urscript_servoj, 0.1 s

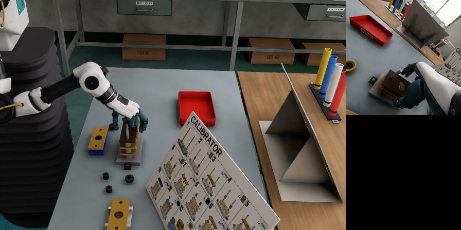R joints 2 26 115 18 -78 16, 450 -340 908, 0 0 -100, 99 -10 0, 69, tips 15 4 124, 24 88 126, 7 88 125, -10 40 66, -21 39 60. Torso joints 400. Base. Camera 498 -1347 1683, 8 81 -58, 100 -8 3
servoj([0.0421, 0.4457, 2.0044, 0.3061, -1.3668, 0.2790])
rq_move(72)
set_thumb([0.015, 0.004, 0.124])
set_index([0.024, 0.088, 0.126])
set_middle([0.007, 0.088, 0.125])
set_ring([-0.010, 0.040, 0.066])
set_little([-0.021, 0.039, 0.060])
set_torso([0.400])
set_base([0.000, 0.000, 0.0000])

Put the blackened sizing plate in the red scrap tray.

servoj([0.0367, 0.4381, 1.9952, 0.2988, -1.3538, 0.2742])
set_thumb([0.015, 0.005, 0.124])
set_index([0.023, 0.088, 0.126])
set_middle([0.007, 0.088, 0.126])
